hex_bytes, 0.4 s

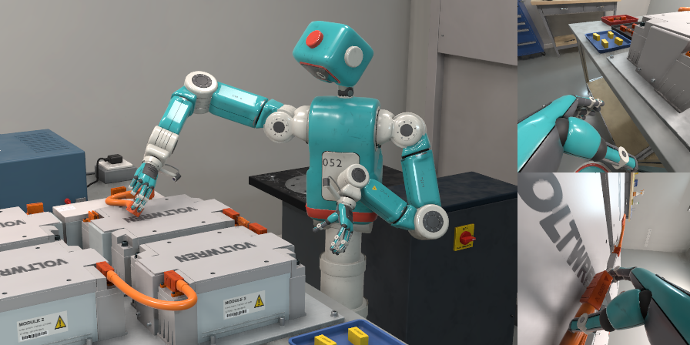R -273 578 1803, -55 82 -18, 21 -7 -98, 63, tips 15 -3 83, 17 72 80, 3 67 82, -6 26 44, -14 26 39. L 148 663 1812, -72 67 -16, -46 -29 84, 63, tips 10 8 81, 14 -69 82, 3 -70 83, -8 -70 80, -19 -69 68. Camera 1588, 0 27 96, 100 0 0

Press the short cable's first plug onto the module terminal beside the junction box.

7DA7FF8158197F67E44047C17E37F37F97C28188017F480B8008008008008008007FE8007FD800800800000800800800800800800800800800800800800800800800
